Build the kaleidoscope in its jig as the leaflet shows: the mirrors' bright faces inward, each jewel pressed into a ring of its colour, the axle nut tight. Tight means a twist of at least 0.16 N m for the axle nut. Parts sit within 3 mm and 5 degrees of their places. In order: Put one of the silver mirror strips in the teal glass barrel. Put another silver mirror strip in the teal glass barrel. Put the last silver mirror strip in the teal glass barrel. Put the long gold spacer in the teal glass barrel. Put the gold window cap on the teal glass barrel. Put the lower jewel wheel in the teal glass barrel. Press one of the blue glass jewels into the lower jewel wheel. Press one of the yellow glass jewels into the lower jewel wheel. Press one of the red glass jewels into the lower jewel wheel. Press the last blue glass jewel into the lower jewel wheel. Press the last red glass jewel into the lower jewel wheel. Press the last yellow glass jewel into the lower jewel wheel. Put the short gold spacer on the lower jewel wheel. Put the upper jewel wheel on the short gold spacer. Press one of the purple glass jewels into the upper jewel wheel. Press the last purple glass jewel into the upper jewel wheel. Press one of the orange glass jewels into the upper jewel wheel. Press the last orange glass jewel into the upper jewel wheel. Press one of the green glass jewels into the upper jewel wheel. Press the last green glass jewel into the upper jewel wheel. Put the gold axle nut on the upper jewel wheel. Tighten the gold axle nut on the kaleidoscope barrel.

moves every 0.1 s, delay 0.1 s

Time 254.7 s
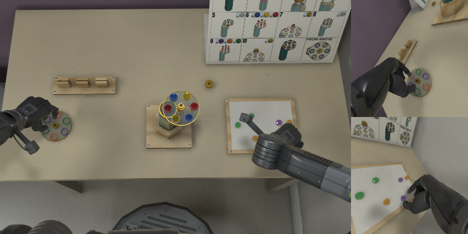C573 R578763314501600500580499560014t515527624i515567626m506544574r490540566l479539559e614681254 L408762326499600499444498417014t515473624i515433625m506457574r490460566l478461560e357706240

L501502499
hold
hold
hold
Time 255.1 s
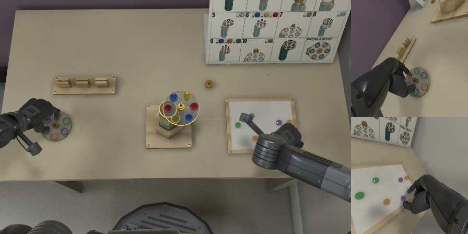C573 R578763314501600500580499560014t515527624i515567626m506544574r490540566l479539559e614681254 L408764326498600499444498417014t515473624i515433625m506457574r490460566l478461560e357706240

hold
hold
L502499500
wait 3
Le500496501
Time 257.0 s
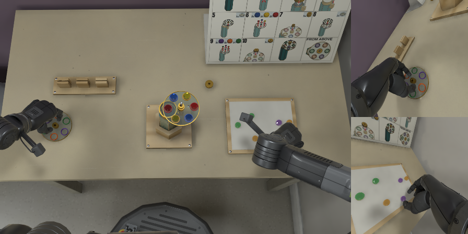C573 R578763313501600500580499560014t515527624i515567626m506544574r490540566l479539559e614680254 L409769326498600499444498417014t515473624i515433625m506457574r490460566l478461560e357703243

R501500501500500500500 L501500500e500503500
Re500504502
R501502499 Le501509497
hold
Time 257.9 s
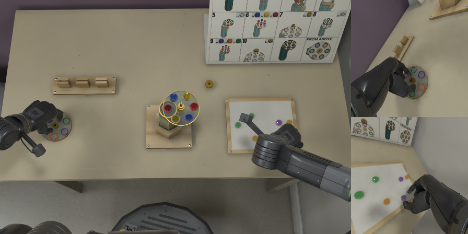C573 R578764313501600499580499560014t515527624i515567626m506544574r490540566l479539559e614681255 L409769326499600499444499417014t515473624i515433625m506457574r490460566l478461560e357704242

hold
Lt500497500i500504500
Li500504500
Lt500497500i500504500
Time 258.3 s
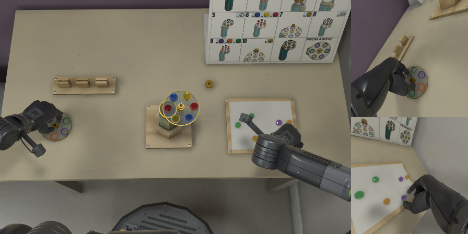C573 R578764313501600499580499560014t515527624i515567626m506544574r490540566l479539559e614681255 L409769326499600499444499417008t515469624i515436625m506457574r490460566l478461560e357704242

Lt500497500i501505500
Lt500502500i501505500
Lt500498499i500503499
Lt501491498i501508497m500500498r500500498l501499498
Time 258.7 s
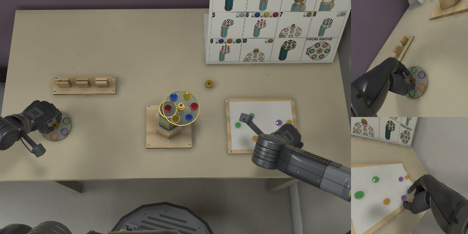C573 R578764313501600499580499560014t515527624i515567626m506544574r490540566l479539559e614681255 L409769326499600499444499417006t515469624i516440626m506457574r490460566l478461560e357704242

Lt502483495i502513495m500500497r500500497
Lt502482494i503515494l501500497
Lm500500497r500500497l500500497
Lm500500497r500500497
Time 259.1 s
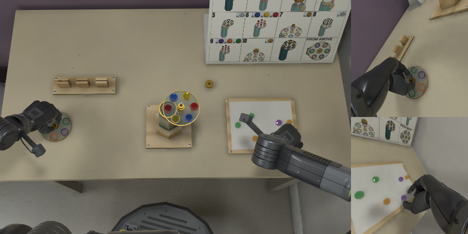C573 R578764313501600499580499560014t515527624i515567626m506544574r490540566l479539559e614681255 L409769326499600499444499417004t515467624i516441625m506457571r490460563l479461557e357704242

Lt502484495m500500497r500500497l500500498
Lm500500497r500500497l501499498
hold
L501495499m500500497r500499497l500499498
L501491499
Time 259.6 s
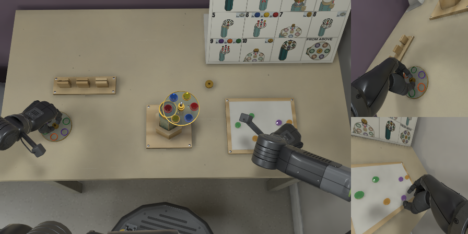C573 R578764313501600499580499560014t515527624i515567626m506544574r490540566l479539559e614681255 L409769326499600499444498417004t515467624i517441625m506456567r491460559l479460554e357704242

L501486500m500500497l500500498
L501481500
L504473499500501500500m500499498r499499499l500499499
L506466499
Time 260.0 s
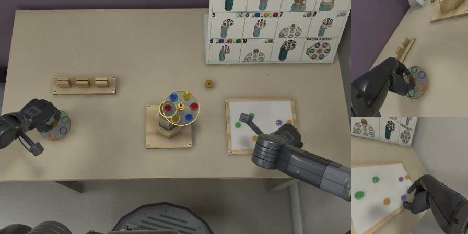C573 R578764313501600499580499560014t515527624i515567626m506544574r490540566l479539559e614681255 L409764326499600499444499417004t515467624i517441625m506456564r491459557l479459552e357704241

L511464499500503500500
L515465499500504500500r500498499l500499499
L519467499500504500500
L520467500500504500500
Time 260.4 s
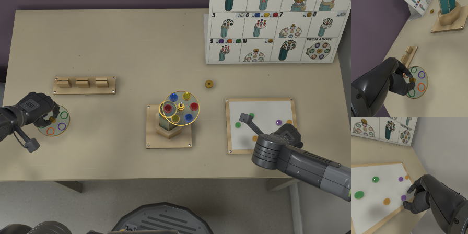C573 R578764313502600499580499560014t515527624i515567626m506544574r490540566l479539559e614681255 L413750326499600500441499420004t515467624i517441625m506455563r490458556l478458551e357703242

L522469499500504500500
L524470499500504500500
L527472499500504500500e503492524
L529474499499505500500
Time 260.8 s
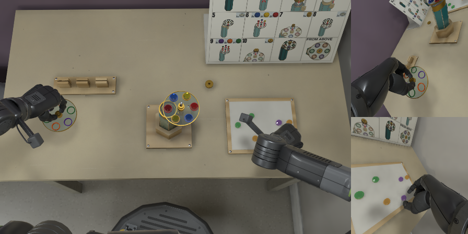C573 R578764313502600499580499560014t515527624i515567626m506544574r490540566l479539559e614681255 L421738326498600500436499423004t515467624i517441625m506455563r490457556l478458551e357700249

L530476499499505500500
L531475500500505500500
L531477499500504500500
L531477498500504500500t503484495
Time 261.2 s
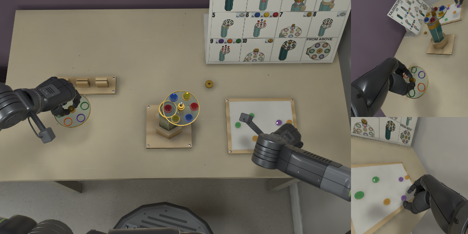C573 R578764313501600499580499560014t515527624i515567626m506544574r490540566l479539559e614682254 L434728326498600499431498428004t515467624i517441625m506455563r490457556l478458551e359695261

L531478498500504500500
L532478499500505500500e513478526
L533478499500505499500
L533479499500504499500
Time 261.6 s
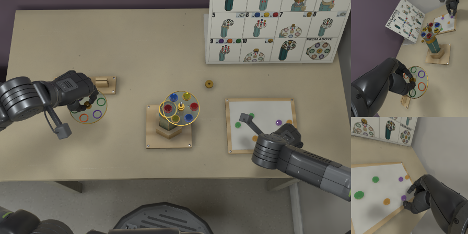C573 R578764314502600499580499560014t515527624i515567626m506544574r490540566l479539559e614681254 L448717326498600499426498433004t516467624i517441625m506455563r490457556l478458551e365684275

L533482499500504500500
L534484499500504500500e521478524
L534488499500504500500
L534491499500504500500
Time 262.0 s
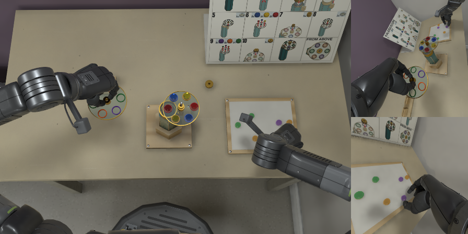C573 R578764314501600499580499560014t515527624i515567626m506544574r490540566l479539559e614682255 L460711326498600499423498437004t517467624i517441625m506455563r490457556l478458551e371678283

L535493499500504499500
L535497498501503499500
L536499498501503500500
L538500498500503500500
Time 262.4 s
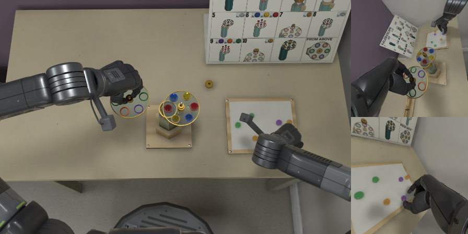C573 R579764314501600499580499560014t515527624i515567626m506544574r490540566l479539559e614682254 L477709327498600499419498441004t517467624i517441625m506455563r490457556l478458551e384669295

L538500499500503500500e532486520
L538500499500504499500
L538500498500504499500
L536503498500503500500
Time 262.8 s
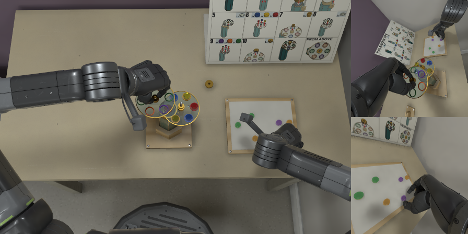C573 R579764314501600499580499560014t515527624i515567626m506544574r490540566l479539559e614681254 L491709327498600499416498445004t517467624i517441625m506455563r490457556l478458551e395665302

L532502499501503500500e529492511
L525503499
L514505499
L504507498
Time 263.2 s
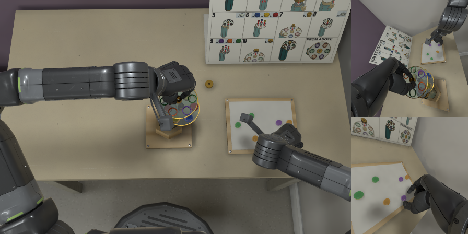C573 R579765313501600499580500560014t515527624i515567626m506544574r490540566l479539559e614682254 L504711327497600499414497449004t517467624i517441625m506455563r490457556l478458551e407663307

L499507499500501499500
hold
hold
hold
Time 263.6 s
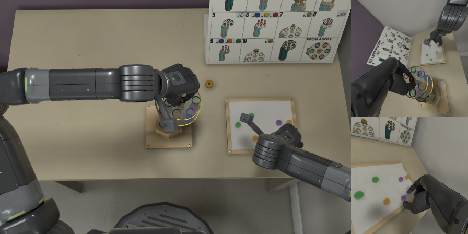C573 R579764313501600499580500560014t515527624i515567626m506544574r490540566l479539559e614682254 L506714327498600499414498449004t517467624i517441625m506455563r490457556l478458551e408664308

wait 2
L498499498
hold
L498499499
hold
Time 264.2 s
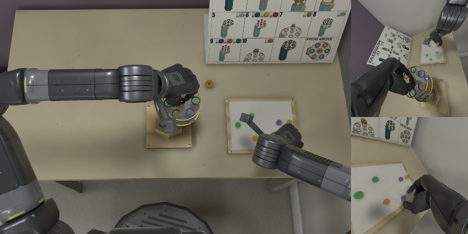C573 R579764313501600499580500560014t515527624i515567626m506544574r490540566l479539559e614682254 L506714327498600499414498449004t517467624i517441625m506455563r490457556l478458551e407664308

hold
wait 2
L499501499500502500500
L499502499500504500500
L499502499500504500500
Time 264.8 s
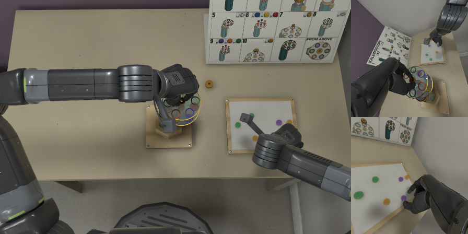C573 R579764313501600499580500560014t515527624i515567626m506544574r490540566l479539559e614682254 L505714327498600499413498451004t517467624i517441625m506455563r490457556l478458551e407665308

L499501499500503500500
L499501499
L499501499
hold
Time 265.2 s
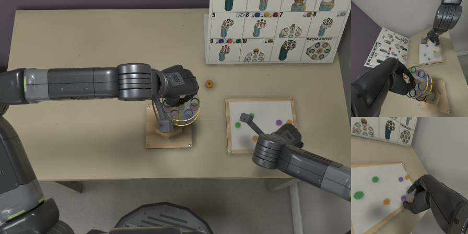C573 R579764313501600499580500560014t515527624i515567626m506544574r490540566l479539559e614682254 L505715327498600499411498454004t517467624i517441625m506455563r490457556l478458551e407666308

L500501499
hold
L499501499
L499500499
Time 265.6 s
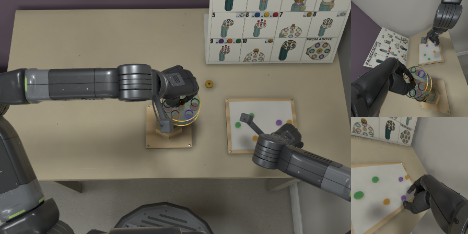C573 R579764313501600499580500560014t515527624i515567626m506544574r490540566l479539559e614682254 L505716327498600499411498454004t517466624i517440625m506455563r490457556l478458551e407666309

L499501499
hold
L499501499
L499502499
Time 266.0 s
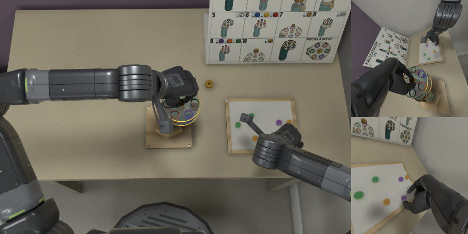C573 R579764313501600499580500560014t515527624i515567626m506544574r490540566l479539559e614682254 L505717327498600499411498454004t517466624i517440625m506455563r490457556l478458551e407666309

L499503499t501484494
L499503499
L499503499
L499503499
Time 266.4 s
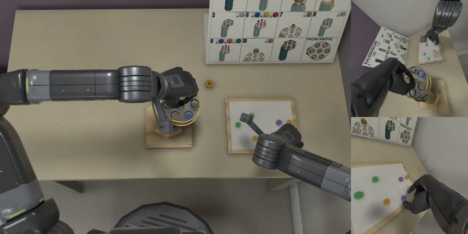C573 R579764313501600499580500560014t515527624i515567626m506544574r490540566l479539559e614682254 L505718327498600499411498454004t517466624i517440625m506455563r490457556l478458551e407667309

L499502499
L500501499
L500500499
L500500499
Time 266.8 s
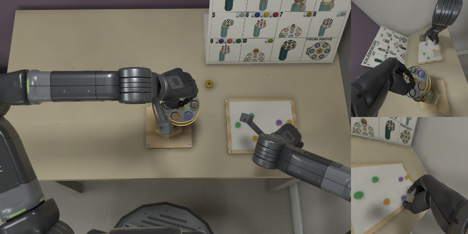C573 R579764313501600499580500560014t515527624i515567626m506544574r490540566l479539559e614682254 L505720327498600499411498454004t517466624i517440625m506455563r490457556l478458551e407668309

L499500499
L499501499
hold
L499499499
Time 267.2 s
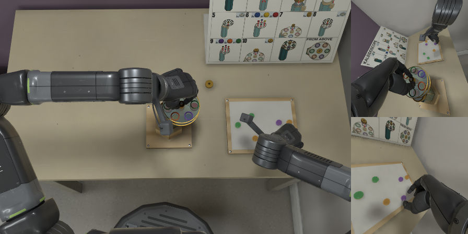C573 R579764313501600499580500560014t515527624i515567626m506544574r490540566l479539559e614682254 L505720327498600499411498454004t517466624i517440625m506455563r490457556l478458551e407668309

hold
hold
hold
hold
hold
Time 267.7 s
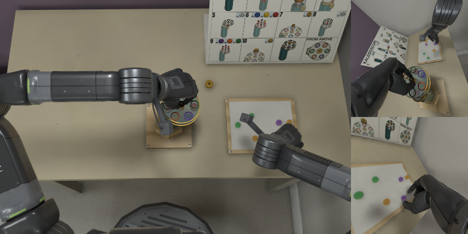C573 R579764313501600499580500560014t515527624i515567626m506544574r490540566l479539559e614682254 L505720327498600499411498454004t516466624i516440625m506455563r490457556l478458551e407668309

Lt500490497i501510497
Lt500498499i500502499
Lt500501500i500499500
Lt500501500i500499500
L500499500t500502500i500498500
Lt500502500i500498500
Lt500503500i500497500
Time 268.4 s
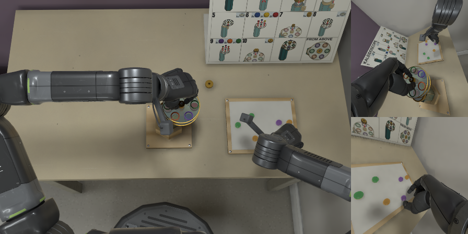C573 R579764313501600499580500560014t515527624i515567626m506544574r490540566l479539559e614682254 L505720327498600499411498454008t516469624i516437625m506455563r490457556l478458551e407668309

L499499499i500497500
hold
Li500498500
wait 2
L500495499
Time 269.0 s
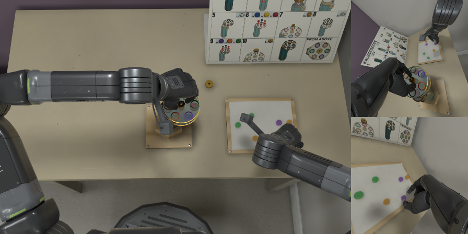C573 R579764313501600499580500560014t515527624i515567626m506544574r490540566l479539559e614682254 L505720327498600499411498454011t516471624i516434625m506455563r490457556l478458551e407668309

L500487499i500501500
L497478499m500501503r500501502l500501501
L489474499t499501500i499500500m500500506r500503503l501503503
L478475499501498500500t499502500m500502507r500501505l501502506
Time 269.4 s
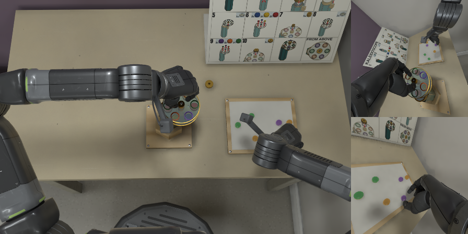C573 R579764313501600499580500560014t515527624i515567626m506544574r490540566l479539559e614682254 L505716327498600499411498454011t516471624i516435625m506456564r490457556l478458551e407667309

L464486499500496500500i499499500m500500503r500501503l500501504
L455495499500496500500m500500502r500500502l500501502e461506480
L451500500500495500500m500500502r500500504l500500502
L451500499500495500500m500500502
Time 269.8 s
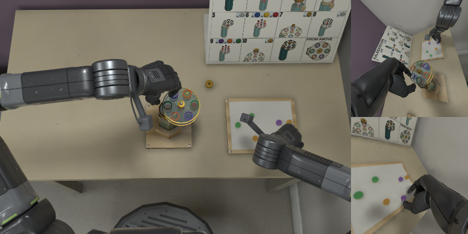C573 R579764313501600499580500560014t515527624i515567626m506544574r490540566l479539559e614682254 L492709327498600500413498450013t515473624i515434625m506457569r490459561l478460556e395667302

L451501499500495501500m500500502l500500502
L453502499500496501500m500500502r500500502l500500502
L454506501500495501500t500500501m500500502
L456511502500495500500m500500502r500501501
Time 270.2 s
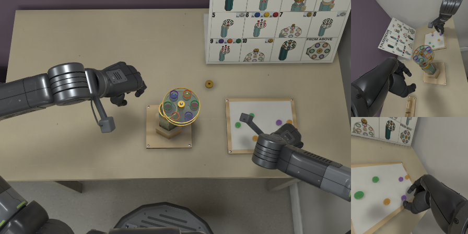C573 R579764313501600499580500560014t515527624i515567626m506544574r490540566l479539559e614682254 L472710326498600500417499444013t515473624i515433625m507457572r490459564l478461558e379674291

L458517502500495500500r500501501
L459521502499494500500
L459524503500494501500m500499501l501501501
L460526503500494501500
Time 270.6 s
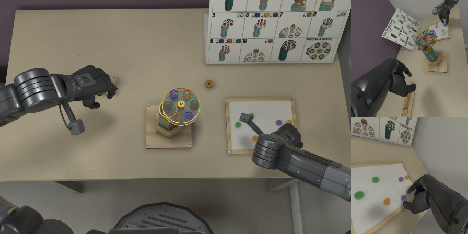C573 R579764313501600499580500560014t515527624i515567626m506544574r490540566l479539559e614682254 L451718327499600499423499437013t515473625i515433625m507457573r490460566l478460559e365687275

L461527503500494501500
L461527504500494500500
L461526504500494500500
L463525503500494500500
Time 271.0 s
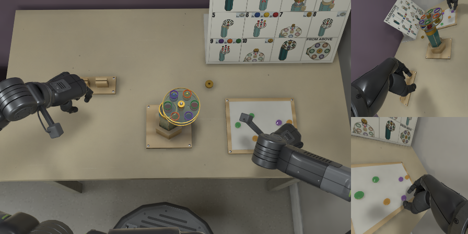C573 R578764313501600499580500560014t515527624i515567626m506544574r490540566l479539559e614682254 L437728329499600499427498431013t515473625i515433625m507456574r490460566l479461560e360693265

L467523502500495501500e493515474
L473519502501496501500
L480513502
L486508501500498500500
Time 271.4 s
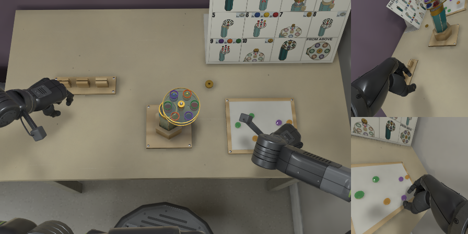C573 R578764313501600499580500560014t515527624i515567626m506544574r490540566l479539559e615683254 L422739329498600499433498426013t515473625i515433625m507456574r490460566l479461560e357699254

hold
hold
L501499500
hold
hold
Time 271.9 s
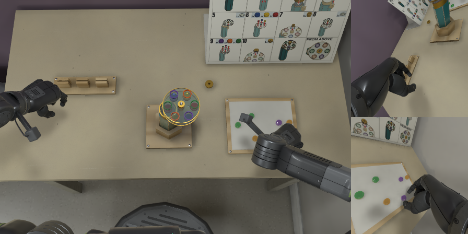C573 R578764313501600499580499560014t515527624i515567626m506544574r490540566l479539559e615682254 L419741330499600499434499425013t515473625i515433625m507456574r490460566l479461560e357699251

L500499499
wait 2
R501502500
R502504500
R502505500
R502505500
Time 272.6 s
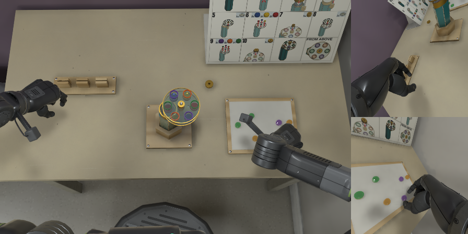C573 R579765314501600499580499560014t515527624i515567626m506544574r490540566l479539559e615683254 L418741330498600499434498425013t515473625i515433625m507456574r490460566l479461560e357700251

R501505500
R500504500
R500503500
hold
